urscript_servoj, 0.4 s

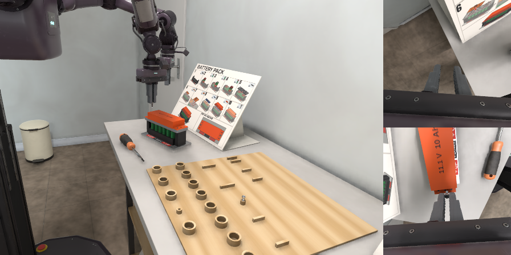R joints 100 -7 -113 81 -68 13 -120, 435 91 146, -1 -1 -100, -88 -48 1, 7. L joints 108 48 -124 83 -71 14 -78, 540 341 171, 0 0 -100, -37 -93 0, 23. Torso joints 837. Base. Camera 326 -893 389, 26 91 -34, 97 -26 5
servoj([1.7441, -0.1153, -1.9710, 1.4201, -1.1840, 0.2329, -2.0918]) # right
rq_move(238) # right
servoj([1.8763, 0.8385, -2.1608, 1.4427, -1.2354, 0.2452, -1.3655]) # left
rq_move(202) # left
set_torso([0.837])
set_base([0.000, 0.000, 0.0000])

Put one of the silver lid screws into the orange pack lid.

servoj([1.6737, -0.1620, -1.9882, 1.3450, -1.1651, 0.1854, -2.1483]) # right
rq_move(254) # right
servoj([1.8733, 0.8375, -2.1608, 1.4423, -1.2326, 0.2441, -1.3643]) # left
set_torso([0.839])
set_base([0.000, 0.000, 0.0001])
